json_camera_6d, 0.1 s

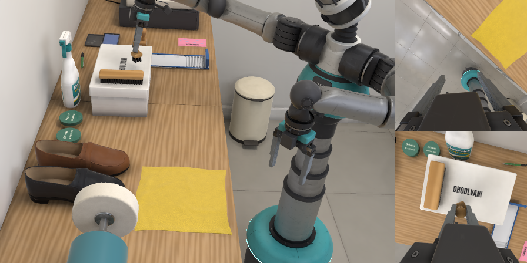R -218 -299 1685, -26 79 55, -15 -60 79, 23. L 227 100 1217, -7 79 60, -73 -45 52, 80. Camera 999, 7 -79 -60
{"right": {"position": [-0.218, -0.299, 1.685], "rotation": [-0.953, -0.124, -0.276, -0.149, -0.601, 0.785], "gripper": 0.023}, "left": {"position": [0.227, 0.100, 1.217], "rotation": [-0.683, 0.404, -0.609, -0.728, -0.453, 0.515], "gripper": 0.080}}

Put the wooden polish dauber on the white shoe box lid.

{"right": {"position": [-0.229, -0.289, 1.700], "rotation": [-0.951, -0.130, -0.281, -0.148, -0.607, 0.781], "gripper": 0.010}, "left": {"position": [0.227, 0.100, 1.217], "rotation": [-0.683, 0.405, -0.608, -0.727, -0.453, 0.515], "gripper": 0.080}}
